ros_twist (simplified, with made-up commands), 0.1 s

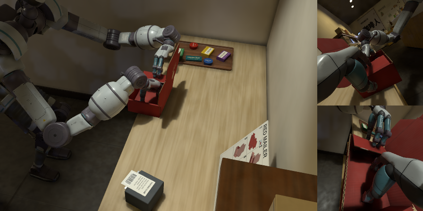R 768 -17 821, 1 0 -100, 53 85 1, 101, tips 21 -3 153, 29 118 155, 6 118 153. L 772 130 884, -1 -52 -86, 3 86 -52, 66, tips 21 -15 153, 29 -102 155, 6 -101 154. Base. Camera 1090 -1298 1979, -16 72 -67, 97 23 2

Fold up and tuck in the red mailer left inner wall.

right_twist: {linear: {x: 0.000, y: 0.000, z: 0.000}, angular: {x: 0.00, y: 0.00, z: 0.00}}
right_gripper: {position: 0.099}
right_thumb: {thumb_x: 0.000, thumb_y: 0.000, thumb_z: 0.000}
right_index: {index_x: 0.000, index_y: 0.000, index_z: 0.000}
right_middle: {middle_x: 0.000, middle_y: 0.000, middle_z: 0.000}
left_twist: {linear: {x: 0.006, y: -0.018, z: -0.035}, angular: {x: 0.70, y: -0.08, z: 0.00}}
left_gripper: {position: 0.058}
left_thumb: {thumb_x: 0.000, thumb_y: -0.028, thumb_z: 0.000}
left_index: {index_x: 0.000, index_y: 0.018, index_z: -0.010}
left_middle: {middle_x: 0.000, middle_y: 0.028, middle_z: -0.009}
cmd_vel: {linear: {x: 0.000, y: 0.000}, angular: {z: 0.00}}
